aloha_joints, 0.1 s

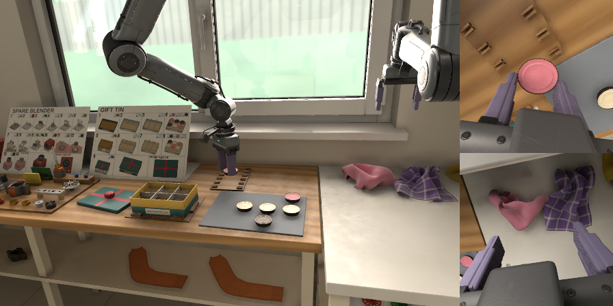R joints -17 1 1 123 8 -96 -8, 361 -262 274, 17 0 -98, 0 -100 0, 94. L joints 0 43 -43 94 -50 -50 50, 269 267 80, 0 0 -100, -71 -71 -1, 50. Torso joints 759. Base. Camera -700 4 488, 91 24 -33, 23 -97 -6
[0.006, 0.748, -0.755, 1.641, -0.876, -0.872, 0.867, 0.53, -0.299, 0.013, 0.009, 2.152, 0.134, -1.679, -0.139, 1.00, 0.759, 0.000, 0.000, 0.000]

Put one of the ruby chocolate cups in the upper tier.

[-0.118, 0.898, -0.747, 1.734, -0.766, -0.791, 0.835, 0.50, -0.299, 0.015, 0.007, 2.152, 0.134, -1.678, -0.137, 1.00, 0.759, 0.000, 0.000, 0.000]
